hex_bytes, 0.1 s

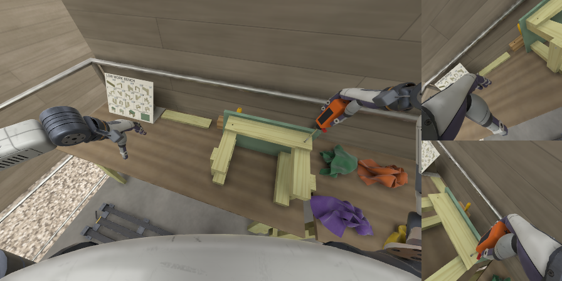R 417 335 373, -9 99 14, -18 -16 97, 37, tips 15 19 128, 21 71 128, 2 70 130, -10 43 56, -22 42 51. L -291 432 324, 0 100 0, -25 0 -97, 96, tips 15 12 123, 21 -106 124, 4 -107 125, -13 -107 121, -28 -104 102. Base. Head 0 52. Camera 786, 0 79 62, 100 0 0

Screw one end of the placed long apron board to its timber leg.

800800800800800800C53800800800800800800800800800800800800800800800800800800800800800018800800800800800800800800800800800800800800800800800800800800
